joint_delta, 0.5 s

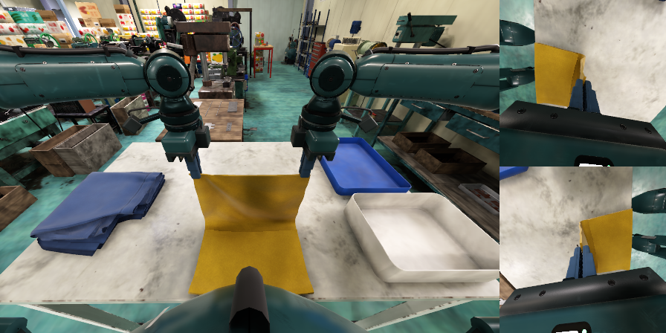R joints 115 38 -101 108 110 -88 -22, 416 -133 238, 0 0 -100, -100 0 0, 3. L joints 116 37 -101 108 111 -88 -21, 411 128 240, 0 0 -100, 100 0 0, 4. Torso joints 367. Base. Head 0 40. Camera 114 0 505, 77 0 -64, 0 -100 0

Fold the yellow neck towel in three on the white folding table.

R501501501501502498500502 L501501502502501499501502 E501500
